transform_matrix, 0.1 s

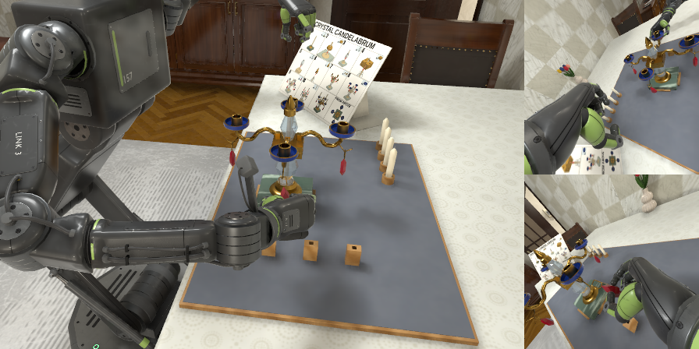R 482 -151 149, -38 83 -41, 91 41 -2, 6, tips 16 32 106, 18 60 109, 6 45 65, -10 43 57, -21 41 52. L 380 331 308, 13 -11 -99, -78 60 -17, 26, tips 16 -18 106, 16 -75 107, 6 -43 74, -10 -40 66, -22 -39 59. Base. Camera 624 -777 616, -24 80 -54, 95 30 1
right matrix: -0.156 0.912 -0.379 0.482 0.383 0.409 0.828 -0.151 0.911 -0.016 -0.413 0.149; gripper: 0.006; thumb: 0.016 0.032 0.106; index: 0.018 0.060 0.109; middle: 0.006 0.045 0.065; ring: -0.010 0.043 0.057; little: -0.021 0.041 0.052
left matrix: -0.614 -0.778 0.132 0.380 -0.789 0.604 -0.108 0.331 0.005 -0.170 -0.985 0.308; gripper: 0.026; thumb: 0.016 -0.018 0.106; index: 0.016 -0.075 0.107; middle: 0.006 -0.043 0.074; ring: -0.010 -0.040 0.066; little: -0.022 -0.039 0.059
base: 0.000 0.000 0.000

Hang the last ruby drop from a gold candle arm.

right matrix: -0.155 0.911 -0.383 0.477 0.365 0.413 0.834 -0.141 0.918 -0.011 -0.396 0.150; gripper: 0.000; thumb: 0.016 0.034 0.105; index: 0.018 0.055 0.107; little: -0.021 0.040 0.053
left matrix: -0.614 -0.777 0.136 0.380 -0.789 0.604 -0.109 0.331 0.002 -0.174 -0.985 0.310; little: -0.021 -0.039 0.059
